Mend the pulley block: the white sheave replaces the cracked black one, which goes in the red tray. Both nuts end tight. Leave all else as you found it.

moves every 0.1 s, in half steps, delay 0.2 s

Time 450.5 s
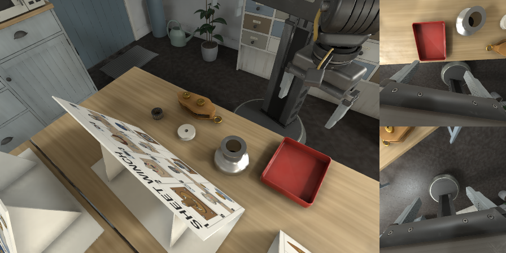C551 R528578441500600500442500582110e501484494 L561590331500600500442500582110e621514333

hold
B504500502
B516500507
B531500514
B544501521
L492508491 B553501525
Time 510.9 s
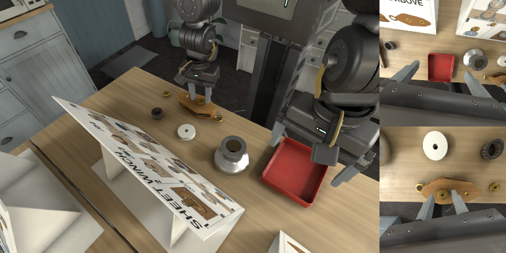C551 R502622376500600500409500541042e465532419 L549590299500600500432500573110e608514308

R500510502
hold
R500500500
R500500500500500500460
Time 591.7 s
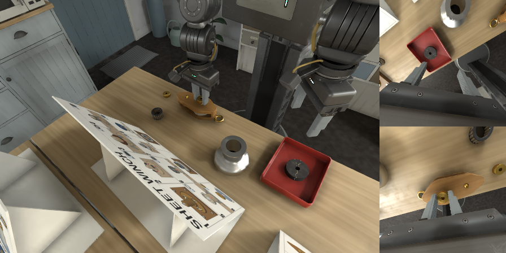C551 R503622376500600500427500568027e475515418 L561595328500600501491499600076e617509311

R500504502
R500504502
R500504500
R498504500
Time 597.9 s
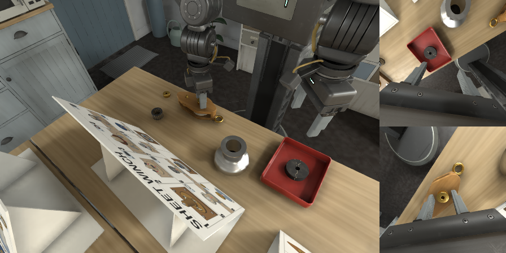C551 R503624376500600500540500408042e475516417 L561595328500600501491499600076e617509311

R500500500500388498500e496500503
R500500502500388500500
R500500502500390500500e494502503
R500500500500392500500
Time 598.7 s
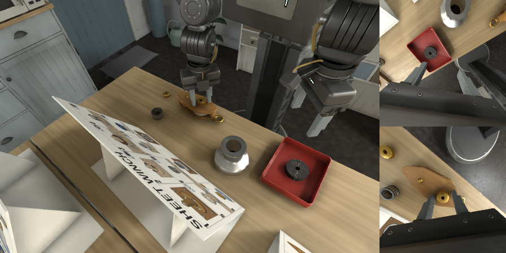C551 R503623376500600500592500540042e476515417 L561595328500600501491499600076e617508311

R500500502500390500500
R500500502500390500500e500500500
R500498502500390500500
R498498500500392500500e494506501
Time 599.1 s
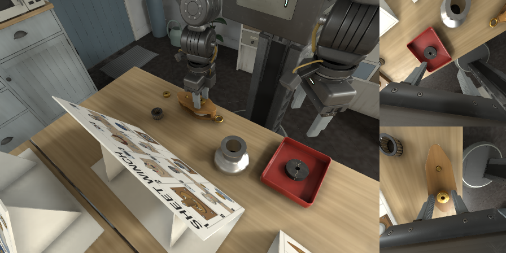C551 R503624376500600500535500594042e476515417 L561595328500600501491499600076e617508311

R498500500500390500500
R500500500500390500500
R500500502500396500500
R502500500500434500500
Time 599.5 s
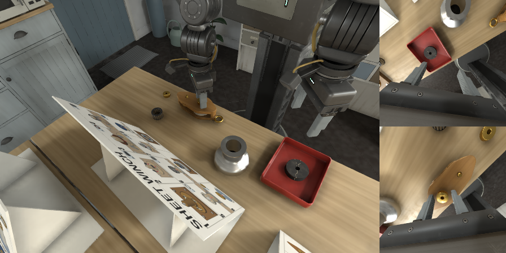C551 R503624376500600500458500591042e476514417 L561595328500600501491499600076e617508311

R500500500
hold
R498500500500500500460
R500500500500500500460
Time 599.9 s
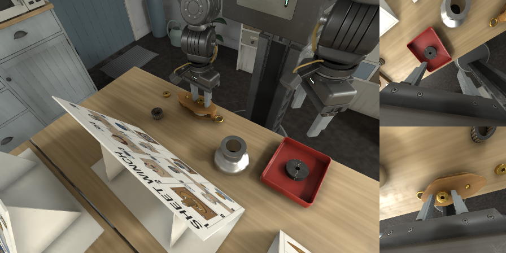C551 R503624376500600500426500568042e478512417 L561595328500600501491499600076e617508311

R500498500500500500460
R500498500500502500471
hold
hold
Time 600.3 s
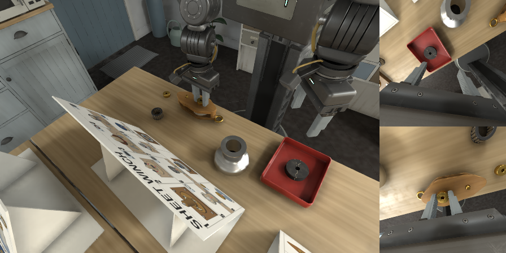C551 R503624376500600500426500567027e478512417 L561595328500600501491499600076e617508311

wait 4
R500498502
hold
hold
hold
R500500500500510500500
R500502500500528500500
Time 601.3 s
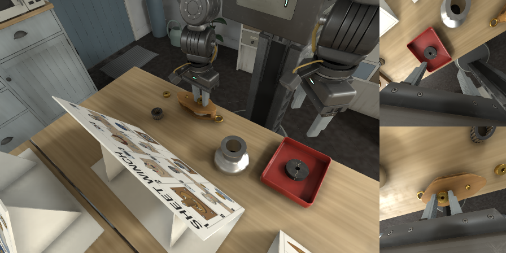C551 R503624376500600500427500568027e478512417 L561595328500600501491499600076e617508311

R500502500500564500500
R500502500500596500500
R500500500500612500500
R500500500500616500500
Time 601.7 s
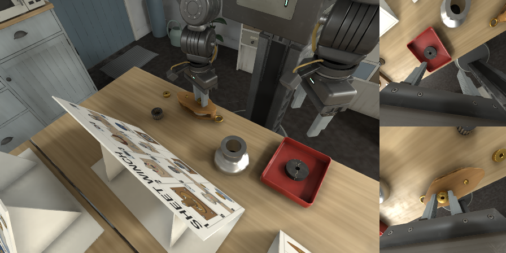C551 R503624376500600500461500592027e475515417 L561595328500600501491499600076e617508311

R500500500500616500500
R500500500500616500500e486522502
R500500500500616500500
R500502502500616500500
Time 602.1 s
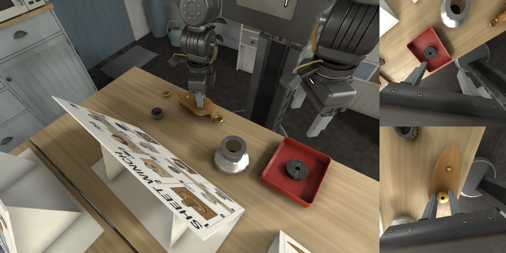C551 R503624376500600500541500591027e472520418 L561595328500600501491499600076e617509311

R500502500500616500500
R500502500500616500500
R502500500500616500500
R502500500500616500500e490518502
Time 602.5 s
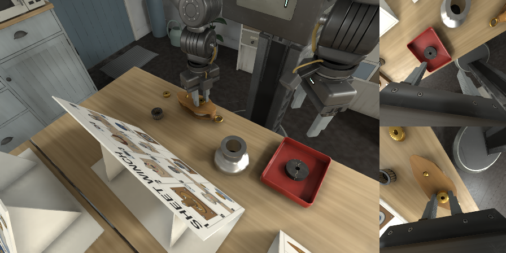C551 R503624376500600500595500531027e468526418 L561595328500600501491499600076e617509311

R500500500500616500500
R500500500500616500500
R500500500500616500500e498504500
R500500500500616500500
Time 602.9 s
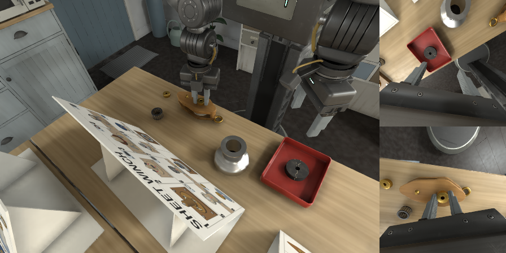C551 R503624376500600500587500450027e466531419 L561595328500600501491499600076e617509311

R500500502500616500500e500500500
R502500502500616500500e502496500
R502500502500616500500
R502500502500616500500e500500500
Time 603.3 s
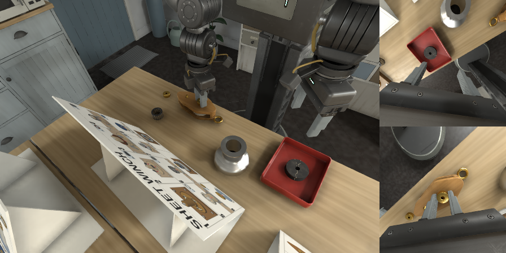C551 R502624376500600500522500402027e466530419 L561595328500600501491499600076e617508311

R500500502500618500500e500500500
R500500502500616500500e502496500
R500500502500614500500e502496500
R500500502500616500500e500500500
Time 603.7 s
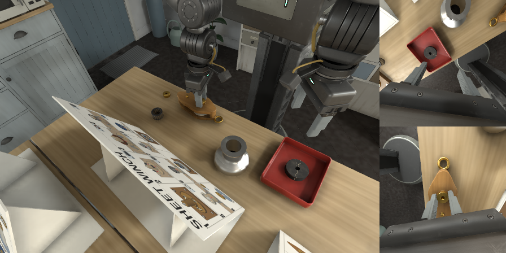C551 R503624376500600500442500418027e466530419 L561595328500600501491499600076e617509311

R500500502500618500500e500498500
R500500502500616500500
R500500502500616500500e496512501
R500500500500608500500
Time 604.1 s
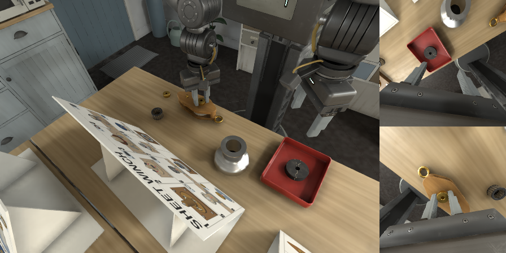C551 R503624376500600500401500488027e466531419 L561595328500600501491499600076e617508311

R500500500500570500500
R500500500500528500500
hold
hold
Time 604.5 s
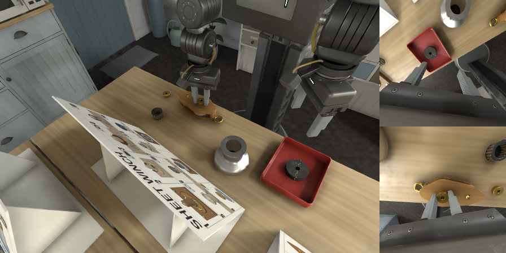C551 R503624376500600500408500538027e465533419 L561595328500600501491499600076e617509311

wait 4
R500502500
hold
hold
R500500500500500500515
hold
hold
R500500500500494500500
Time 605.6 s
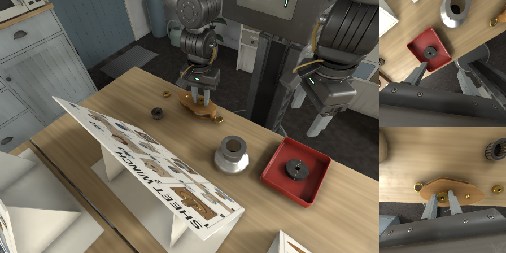C551 R503624376500600500408500538035e465533419 L561595328500600501491499600076e617509311

R500500500500456500500
R500498500500416500500
R500498500500394500500e508478499
R500500500500390500500
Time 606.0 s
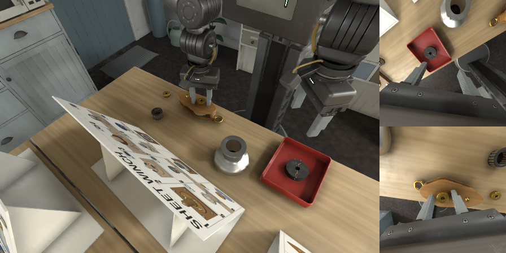C551 R503624376500600500402500519042e465533419 L561595328500600501491499600076e617509311

R500500500500388500500e512472498
R500500502500390500500
R500498500500390500500
R500500500500390500500
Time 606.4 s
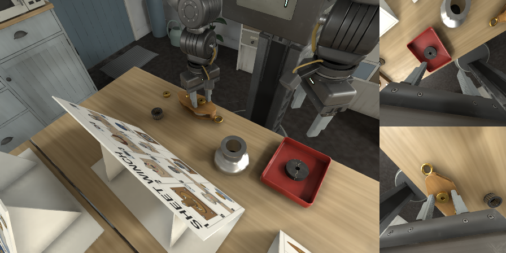C551 R503624376500600500423500436042e468527418 L561595328500600501491499600076e617509311

R500500500500390500500e516472497
R500500502500390500500
R500498500498390500500
R500500500500392500500
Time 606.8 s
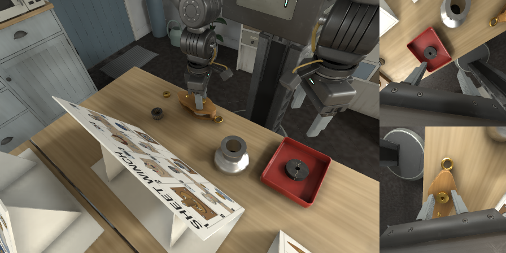C551 R503624376500600500492500400042e471522418 L561595328500600501491499600076e617509311

R500498500500390500500e520472497
R500498500500390500500
R500498500500390500500
R500500502500390500500e502494502
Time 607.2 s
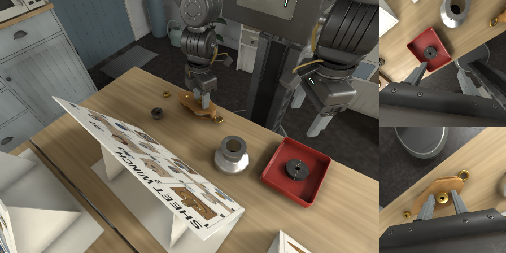C551 R503624376500600500565500424042e475517417 L561595328500600501491499600076e617508311

R500500502500390500500
R500500500500390500500e498502500
R500500500500392500500
R500500500500390498500e494506501
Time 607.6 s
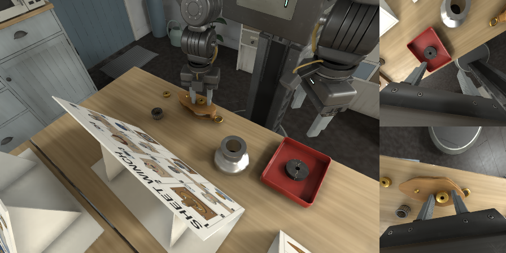C551 R503624376500600500599500483042e476516417 L561595328500600501491499600076e617509311

R500500502500388500500
R500500502500390500500e498502500
R500500500500390500500
R500500500500390500500e496506501
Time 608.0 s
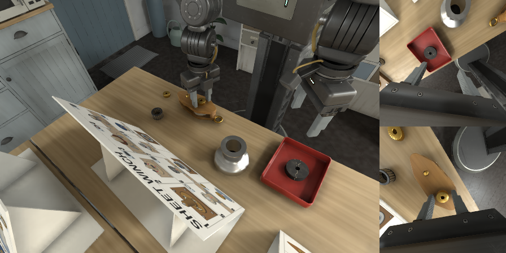C551 R503624376500600500582500558042e476515417 L561595328500600501491499600076e617508311

R500500500500390500500
R500500500500390500500e500500500
R498500500500390500500e498502500
R500500502500390500500
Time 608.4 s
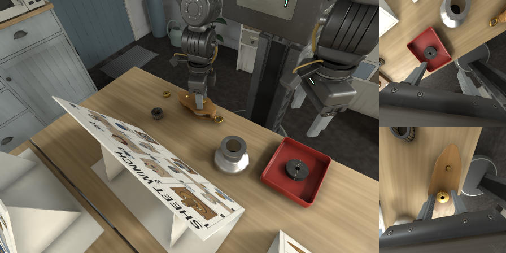C551 R503624376500600500506500600042e476515417 L561595328500600501491499600076e617508311

R500500500500390500500
R500500500500396500500
R500498500500434500500
R500500500500474500500
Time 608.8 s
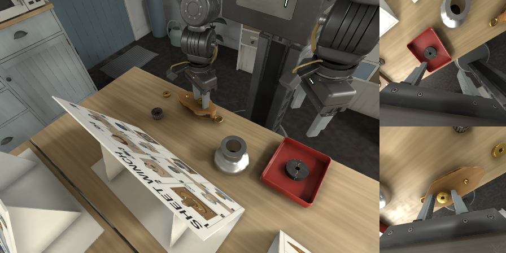C551 R503624376500600500435500576042e478513417 L561595328500600501491499600076e617509311

R498500500
R498500500500500500460
R500500500500502500460
R500500500500502500460
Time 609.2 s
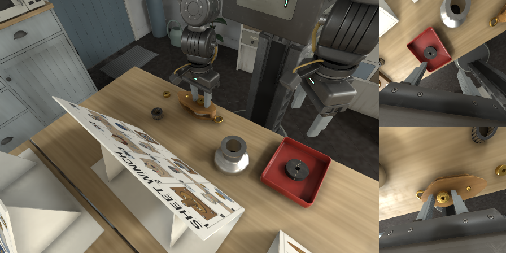C551 R503624376500600500426500567042e478512417 L561595328500600501491499600076e617509311

hold
R500498500500500500472
hold
hold
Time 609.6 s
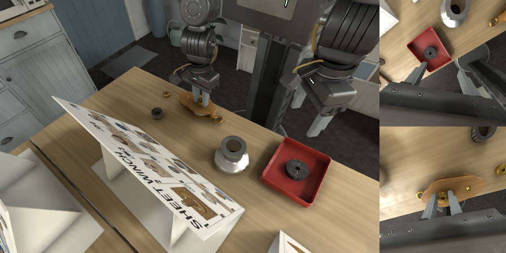C551 R503624376500600500427500568026e478513417 L561595328500600501491499600076e617509311

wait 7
R500498500500512500500
R500500500500528500500
R500502500500562500500
R500502502500596500500
R500502502500612500500
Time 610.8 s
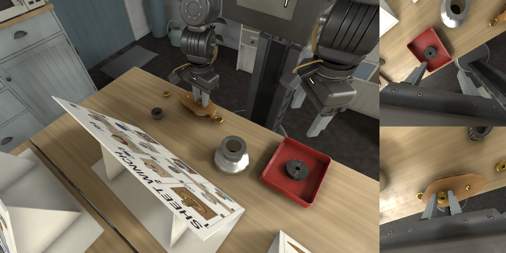C551 R503624376500600500437500578026e477514417 L561595328500600501491499600076e617509311

R500502502500616500500
R500502502500618500500
R500502500500618500500
R500500500500616500500e484522503
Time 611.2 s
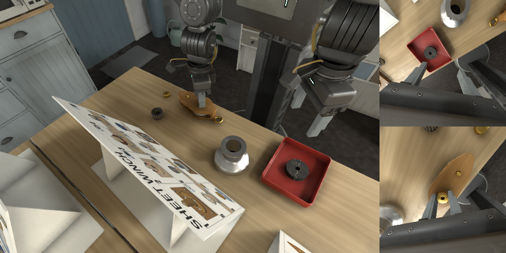C551 R503624376500600500500500600026e474518417 L561595328500600501491499600076e617509311

R500500500500616500500
R500500500500616500500
R502500502500616500500
R502500502500616500500
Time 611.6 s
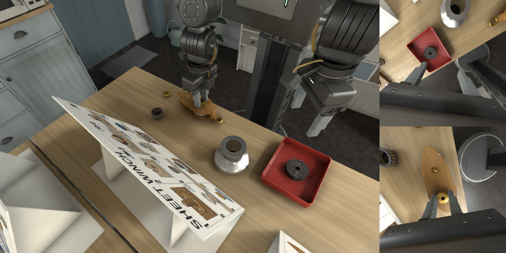C551 R503624376500600500581500559026e469525418 L561595328500600501491499600076e617508311

R502500500500614500500e490520502
R500500500500616500500
R500500500500616500500
R500500500500616500500e498504500
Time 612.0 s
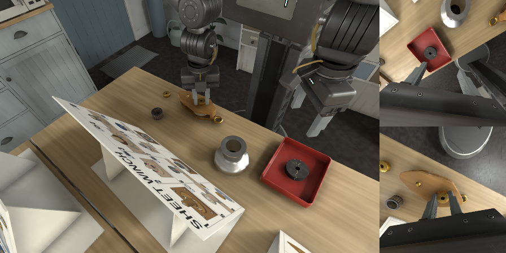C551 R503624376500600500598500480026e467530418 L561595328500600501491499600076e617508311

R500500500500616500500
R500500500500616500500e502496500
R500500502500616500500e502496500
R500500502500616500500
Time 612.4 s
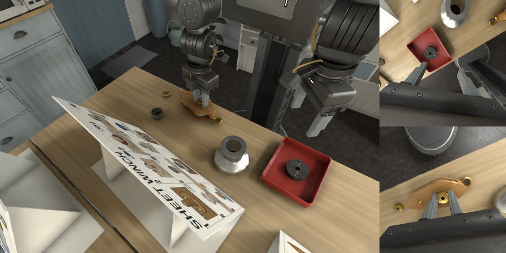C551 R503624376500600500551500414026e466531419 L561595328500600501491499600076e617508311

R500500502500616500500e500502500
R500500500500618500500e506498497
R500500500500618500500e502496500
R500500500500618500500e500500500
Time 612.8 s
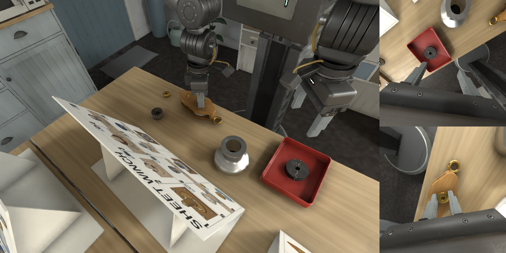C551 R503624376500600500471500404026e466531419 L561595328500600501491499600076e617509311

R500500500500616500500
R500500500500614500500e500500500
R500500500500616500500e502496500
R500498502500616500500
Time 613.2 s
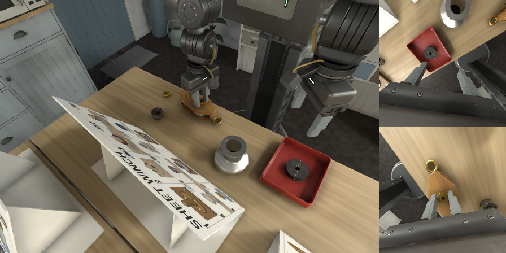C551 R503624376500600500409500458026e466531419 L561595328500600501491499600076e617509311

R500498502500608500500
R500498500500570500500
R500498500500528500500
hold
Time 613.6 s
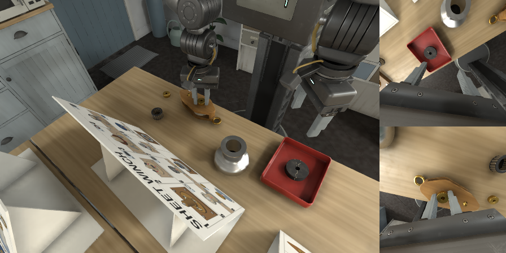C551 R503624376500600500404500527026e465533419 L561595328500600501491499600076e617509311

hold
R500498502500500500516
hold
hold
R500496500500494500500
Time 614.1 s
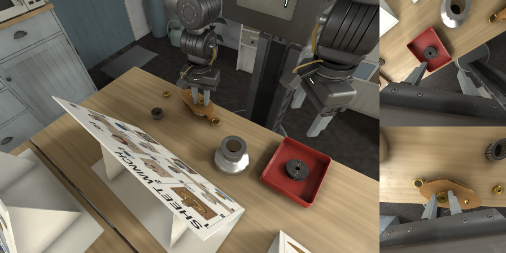C551 R503624376500600500408500538026e465534419 L561595328500600501491499600076e617509311

R500498500500456500500e504486499
R500500500500416500500
R500500500500394500500e510474498
R500500502500390500500
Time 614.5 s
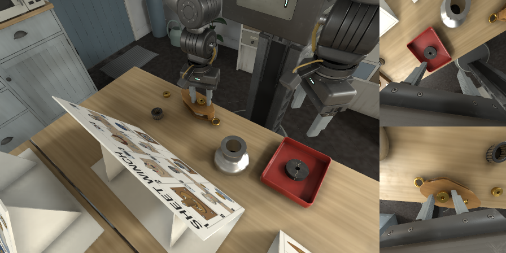C551 R503624376500600500402500519042e466532419 L561595328500600501491499600076e617508311

R500500500500390500500
R500500500500390500500e513478496
R500500500500390500500
R500500500500390500500
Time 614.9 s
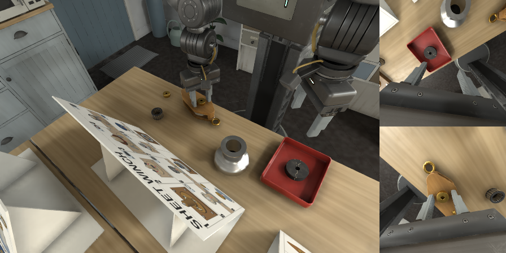C551 R503624376500600500417500444042e468527418 L561595328500600501491499600076e617509311

R500500500500390500500e516474497
R500500500500390500500
R500498502500390500500
R500498502500390500500
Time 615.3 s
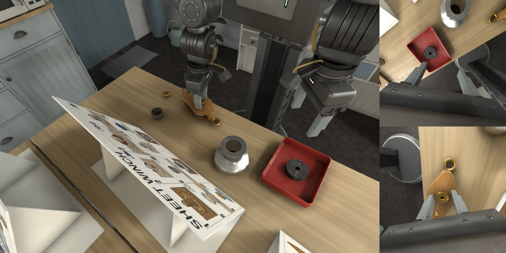C551 R503624376500600500481500402042e471522418 L561595328500600501491499600076e617509311

R500498500500388500500e520472497
R500500500500388500500
R500498500500390500500
R500498500500390500500e502492502
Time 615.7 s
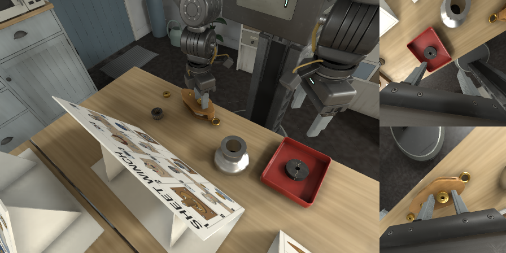C551 R503624376500600500549500413042e473518417 L561595328500600501491499600076e617509311

R500498500500392500500
R500502502500390500500e496502501
R500500502500388500500
R500500500500390498500e494504503
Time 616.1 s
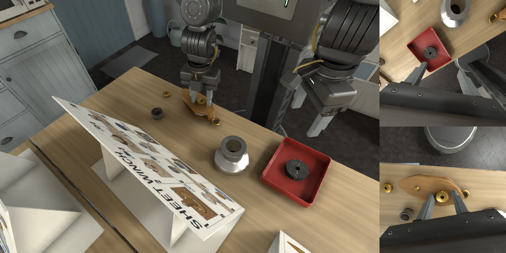C551 R503624376500600500598500482042e476516417 L561595328500600501491499600076e617508311

R500500500500388500500
R500500500500390500500e494502503
R500500500500390500500
R500500500500390500500e494504501
